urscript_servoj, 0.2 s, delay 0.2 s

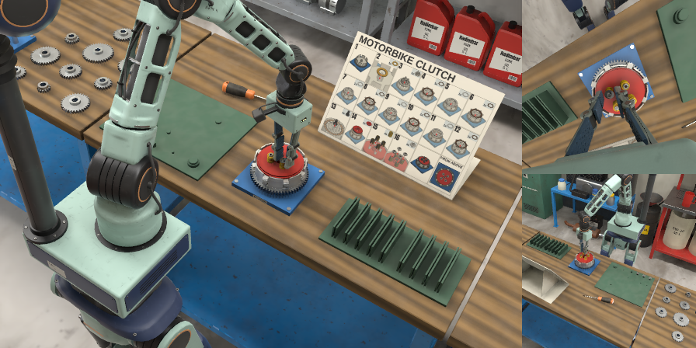R joints -12 29 -34 114 23 44 157, 450 -121 997, 0 0 -100, 21 98 0, 26. Torso joints 431. Base. Camera -550 -662 2113, 59 36 -72, 56 -83 5
servoj([-0.2174, 0.5014, -0.5998, 1.9944, 0.3964, 0.7634, 2.7334])
rq_move(206)
set_torso([0.431])
set_base([0.000, 0.000, 0.0000])

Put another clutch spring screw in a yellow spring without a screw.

servoj([-0.2680, 0.4365, -0.6162, 1.9991, 0.3374, 0.8084, 2.7309])
